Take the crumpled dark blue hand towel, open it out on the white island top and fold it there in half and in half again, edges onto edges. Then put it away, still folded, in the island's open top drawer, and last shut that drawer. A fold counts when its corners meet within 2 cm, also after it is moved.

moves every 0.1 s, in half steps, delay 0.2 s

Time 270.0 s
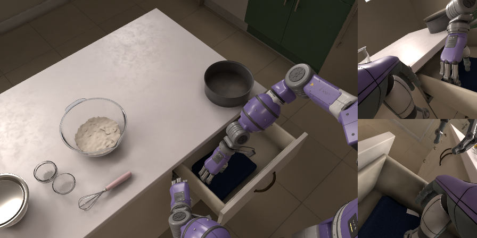C555 R540807396500600501423500437058t515510624i521583625m504584626r488584621e608713438 L510783365512595529520526405045t515483624i521423625m504423625r487422621e553704289

R512432510
R509458505
R504484501
hold
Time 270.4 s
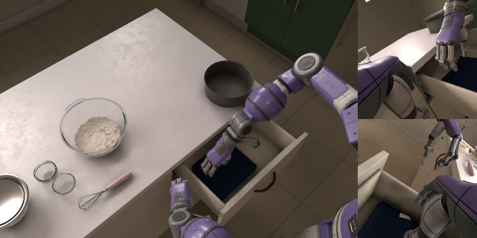C555 R541793398499600501423500437058t515510624i521583625m504584626r488584621e614705443 L510783365512595529520526405045t515483624i521423625m504423625r487422621e553704289

hold
R527518515498498499500
R556534530497494497500
R571544541495494496500
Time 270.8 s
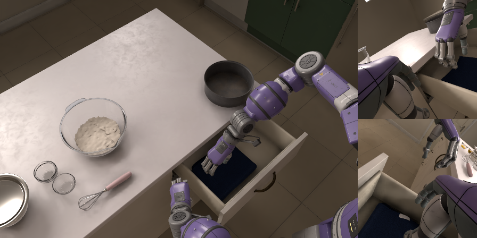C555 R542792398500600500423500436058t515510624i521583625m504584626r488584621e615704443 L510783365512595529519526405045t515483624i521423625m504423625r487422621e553704289

R567542540495494496500
R565546539495494494500
R559546533495494494500
R550546526497496497500
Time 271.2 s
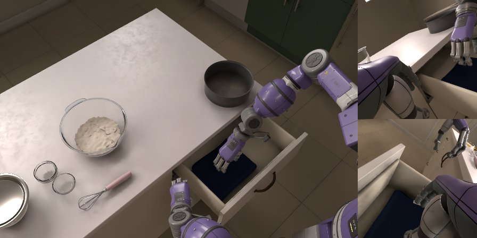C555 R556801406502600497426500433058t515510624i521583625m504584626r488584621e621703445 L510783365512595529520526405045t515483624i521423625m504423625r487422621e553704289

R540546519499498497500
R528546511499498497500
R520546509
R515544507501500498500
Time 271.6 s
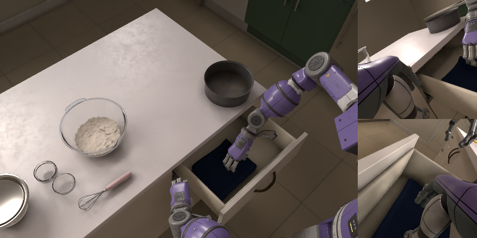C555 R565810411505600495427501432058t515510624i521583625m504584626r488584621e625705444 L510783365512595529520526405045t515483624i521423625m504423625r487422621e553704289

R510538503e490522491
R506528502501500498500e490516493
R502522501
R504522501
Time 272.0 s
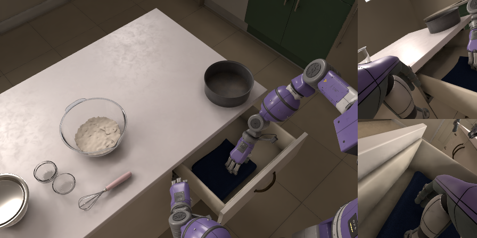C555 R568819412506600495427501431058t515510624i521583625m504584626r488584621e624711442 L510783365512595529520526405045t515483624i521423625m504423625r487422621e553704289

R500518500
R502518501
R500516500
R500510500
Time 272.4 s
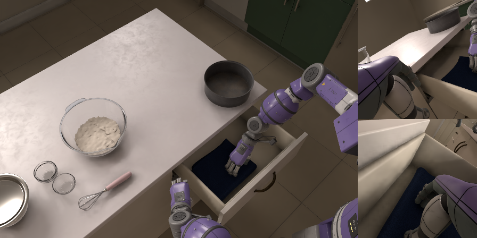C555 R569823412507600495427502431058t515510624i521583625m504584626r488584621e624715441 L510783365512595529520526405045t515483624i521423625m504423625r487422621e553704289

R500504500
hold
Rm500499500
hold
R503502497
R506502494
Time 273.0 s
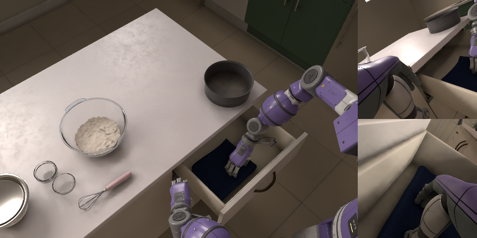C555 R569824412507600495427502431058t515510624i521583625m504583625r488584621e623717440 L510783365512595529520526405045t515483624i521423625m504423625r487422621e553704289

R509502490
R509502490
R509502490
R509502490m500500499
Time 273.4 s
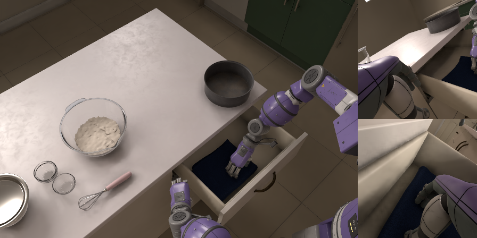C555 R570824410507600495427502431058t515510624i521583625m504583625r488584621e624717440 L510783365512595529520526405045t515483624i521423625m504423625r487422621e553704289

Ri501500500
hold
hold
Rr499500501
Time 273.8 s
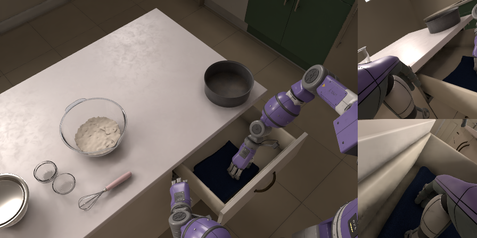C555 R571825409507600495427502431058t515510624i521583625m504583624r488584621e625716440 L510783365512595529520526405045t515483624i521423625m504423625r487422621e553704289

R506502506m500500501
R518502516
R526504523m500500501
R524504522
R522502522e523500501
R524502524i499500500e525502502
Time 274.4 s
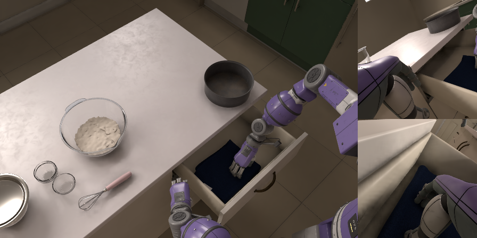C555 R574825411507600495427501431058t515511624i522583625m504584625r487584622e627716441 L510783365512595529520526405045t515483624i521423625m504423625r487422621e553704289

R528504525m500499500r500499499e527502500
R529504528e527500500
R528502530r501499499e527498500
R531504529t501499500e525500500
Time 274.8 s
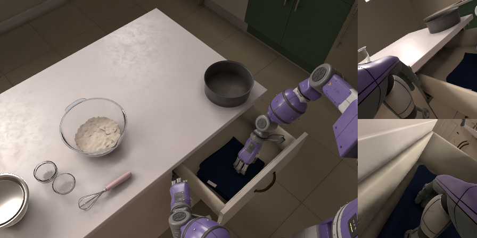C555 R579825415507600495427501431058t515511624i521584625m504584625r487584622e631716441 L510783365512595529520526405045t515483624i521423625m504423625r487422621e553704289

R531502529m500498500e525498500
R531502529t501498500e526500498
R532504531e526502498
R531502529r500499501e528500496
